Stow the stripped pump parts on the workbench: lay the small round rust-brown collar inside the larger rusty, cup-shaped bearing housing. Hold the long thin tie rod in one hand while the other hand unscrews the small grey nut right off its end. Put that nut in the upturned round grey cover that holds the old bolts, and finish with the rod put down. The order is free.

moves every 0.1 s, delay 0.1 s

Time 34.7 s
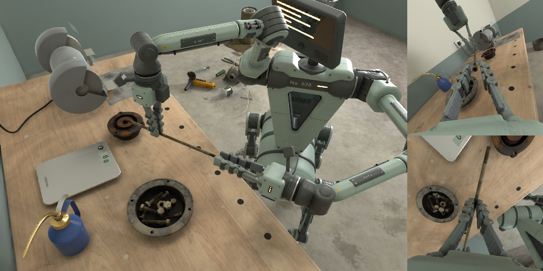C544 R469639401500600500549500587007e545583440 L515642375413501550543550575023e645641382

L500500500455500525500e502514499
L500500500455500526500
L500500500455501526500
L500500500455501526500
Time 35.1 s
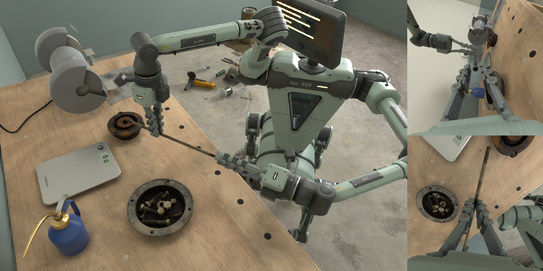C544 R469639401500600500549500587007e545584440 L515642375413501549517594529024e645646382

L500500501455500526500e499513500
L500500501456500526500
L500499500456500526500
L500501500455500525500
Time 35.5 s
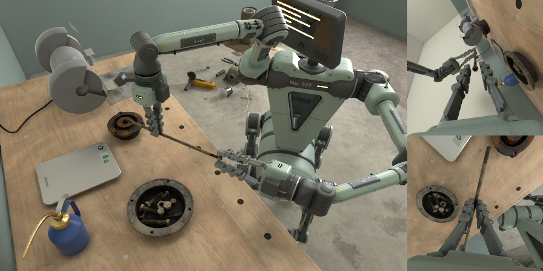C544 R469639402500600500550500587007e545583440 L515642376413500549478590461024e644653381

L500500500455500525500
L500500500455501526500
L500500500455501526500
L500500500455501526500e494512502
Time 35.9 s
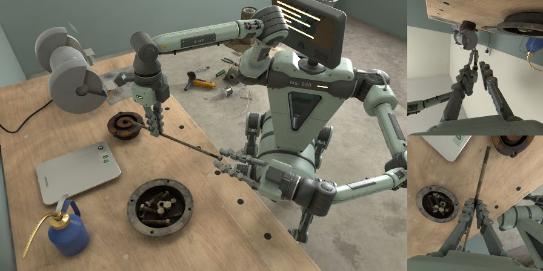C544 R469639402500600500549500587007e545583440 L515642375413501549453530417024e642660382

L500500500455500526500
L500500500455500526500
L500500501455501525500
L500500500455500526500
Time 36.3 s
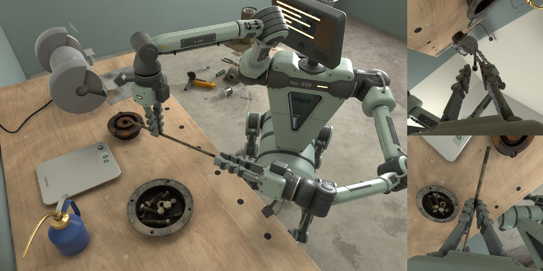C544 R469639401500600500549500587007e545583440 L515642375413501549457452424023e640667383

L500500500456500526500
L500500500455501525500e494508503
L500499500458501524500
L500500500474500515500
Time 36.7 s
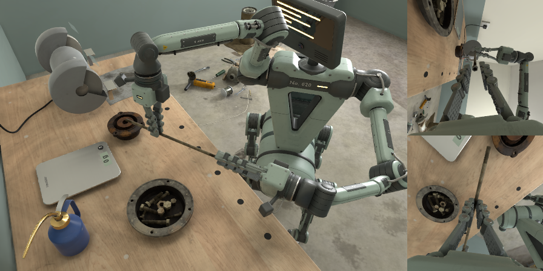C544 R469639401500600500549500587007e545584440 L515642375413501550491401486023e636673385

hold
hold
L500500500500500500477
hold
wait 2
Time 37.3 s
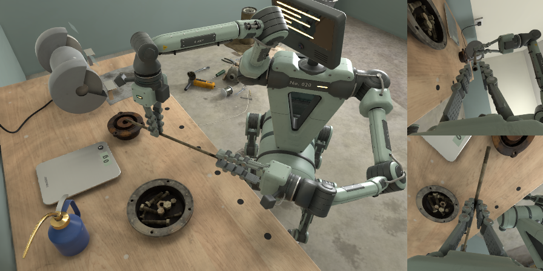C544 R469639401500600500550500587007e545584440 L515642375413501549499400501023e636674386

hold
hold
hold
hold
hold
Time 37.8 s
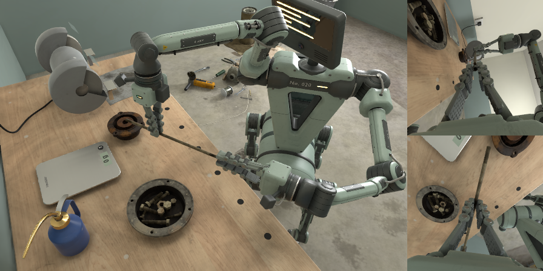C544 R469639401500600500549500587007e545584440 L515642375413501549499400500013e636674386

hold
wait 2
L500500500520500489500
L500500500539500478500
L500500500544500475500
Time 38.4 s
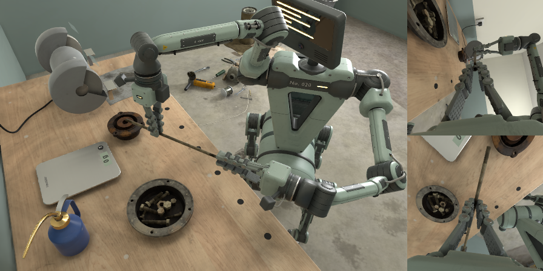C544 R469639401500600500549500587007e545584440 L515642375413500549492401488012e636673385

L501499500545500474500
L501500500545500474500e510485496
L500499500545499474500
L500500500545499474500
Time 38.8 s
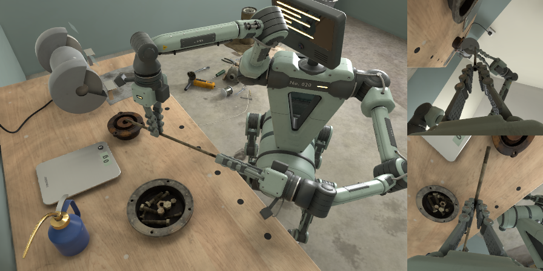C544 R469639401500600500549500587007e545583440 L515642375413500550460441430012e639668384

L500500500545500474500
L500500500545500474500
L501500500545499474500
L501500500545499474500e508484498
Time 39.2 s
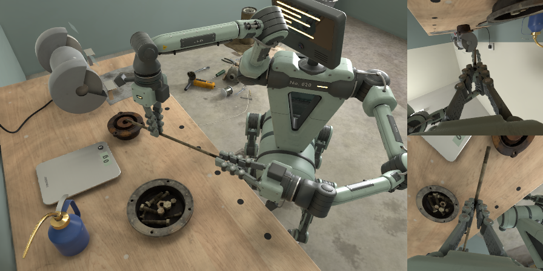C544 R469639401500600500550500587006e545583440 L515642375413501550451518415012e642662382

L500500500545500474500
L500500500545500474500
L500500500545500474500e503482499
L500499500545500474500
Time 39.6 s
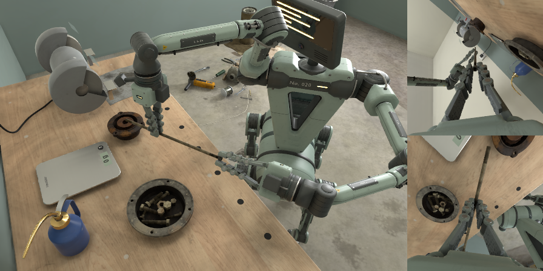C544 R469639401500600500549500587006e545584440 L515642375413500550473584452012e644655382

L500500500544500474500
L500500500544500474500
L501500500545500474500
L501500500545499474500e502479501
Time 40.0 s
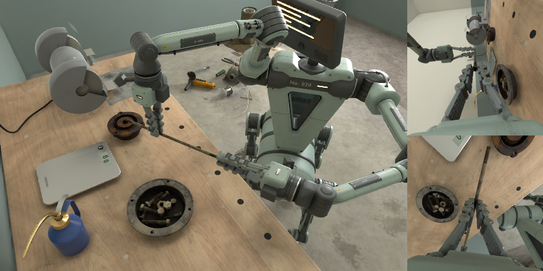C544 R469639401500600500550500587006e545583440 L515642375413500550511598519012e645648381

L500500500544500474500
L500499500544500474500
L500500500545500474500
L501500500545500474500
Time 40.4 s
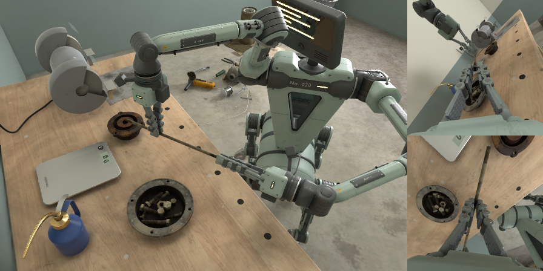C544 R469639401500600500550500587006e545584440 L515642375413500549542552574012e645640382

L500500500545500474500
L500500500545500474500
L501500500542500476514e496482504
L501499500525500485511
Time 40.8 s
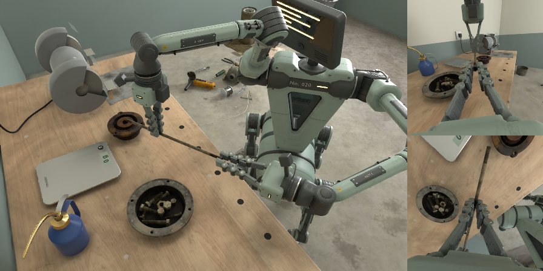C544 R469639401500600500550500587006e545584440 L515642375413500549548474584012e644633383

L500499500508500495500
hold
hold
hold
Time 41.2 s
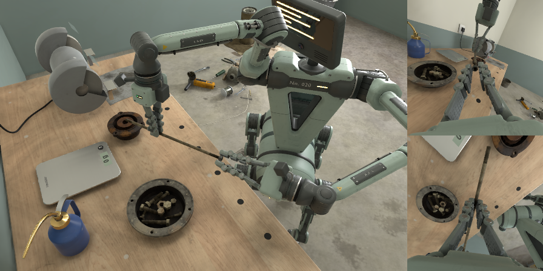C544 R469639401500600500549500587006e545584440 L515642375413500549542450575021e643630384

hold
hold
L500500500480500511500
L500500501461500522500
L501500500456501525500
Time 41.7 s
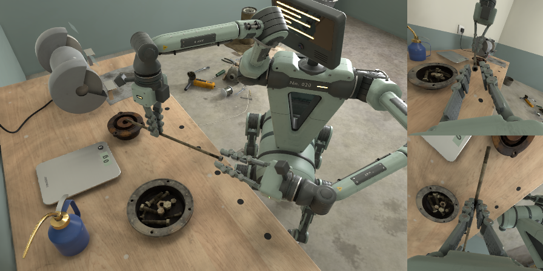C544 R469639402500600500550500587006e545584440 L515642375413501549547472584024e644633383

L501500499455500525500
L500500500455500526500
L500500501455501526500
L500500500455500526500e501514498
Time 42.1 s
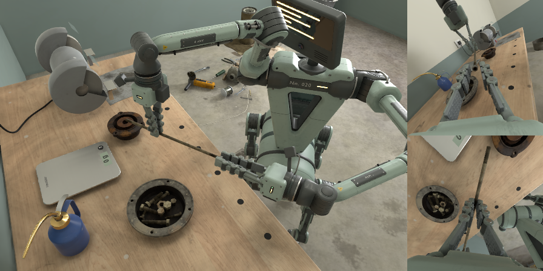C544 R469639401500600500550500587006e545584440 L515642375413501549545541579024e645639382

L500500500455500526500
L500500500455501526500
L500500500455501526500
L500500500455500526500
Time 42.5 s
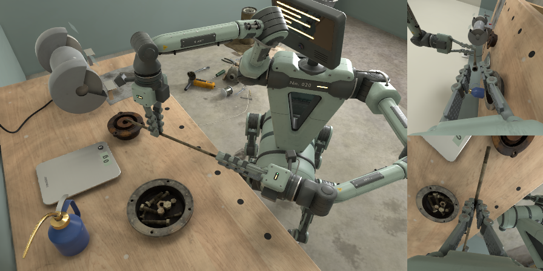C544 R469639402500600500549500587006e545584440 L515642375413501550517594529024e645646382

L500500501455500526500
L500500500455500526500e498514500
L500500500455501526500
L500500500455501526500
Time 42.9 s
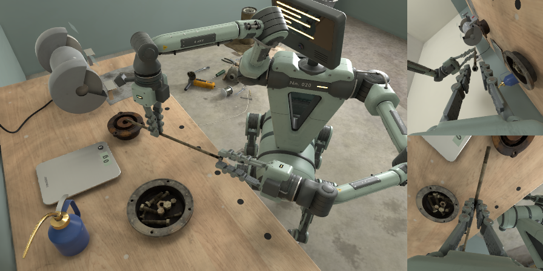C544 R469639401500600500549500587006e545584440 L515642375413501549479589461024e645653381

L500500500455500526500
L500500500456500526500
L500499500456500526500
L500500500455500526500e496512502
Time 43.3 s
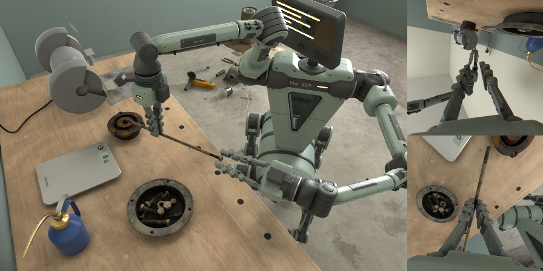C544 R469639401500600500549500587006e545584440 L515642375413500549453530417024e643661382

L500500501455501525500
L500500500455501525500
L500501500455500526500
L500500500455500526500
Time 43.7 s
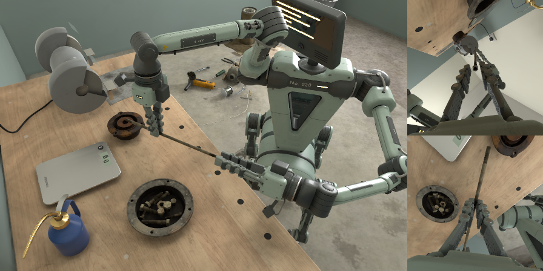C544 R469639402500600500550500587006e545584440 L515642375413501550456452424024e640666383

L500499500455500526500
L500500500455500526500
L500500501458501524500e494508503
L500500500474501514500
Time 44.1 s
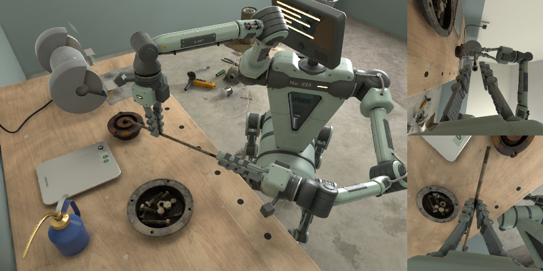C544 R469639401500600500549500587006e545584440 L515642375413500549487403478024e637673385

hold
L500499500499500501500
L500499501500500500477
L500500501
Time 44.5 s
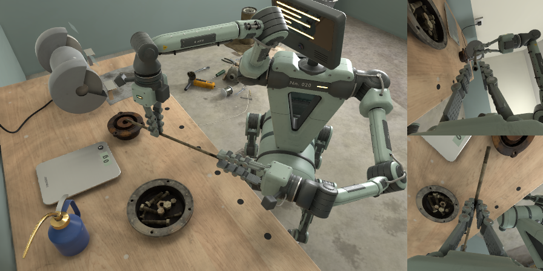C544 R469639401500600500549500587006e545584440 L515642375413501550500400501024e636674385

hold
hold
hold
hold
